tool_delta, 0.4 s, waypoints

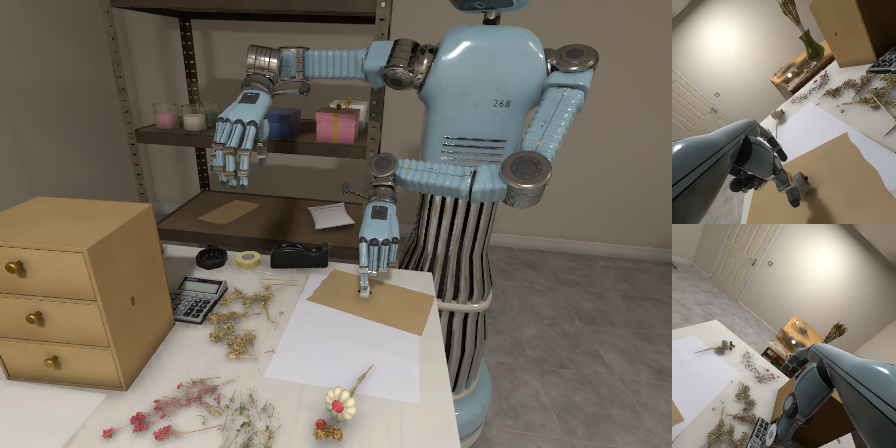R -155 211 690, 0 100 0, -14 0 -99, 108, tips 16 23 126, 25 155 127, 7 155 127, -11 156 122, -28 156 103. L 82 432 678, 0 100 0, 17 0 99, 28, tips 17 -53 128, 16 -124 127, 7 -70 82, -9 -63 72, -20 -61 63. Camera 493, 1 42 91, 100 -3 0

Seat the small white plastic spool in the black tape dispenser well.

R500500500 L500498531500500498491t500493499i500505500m500500500r500500500l501500500
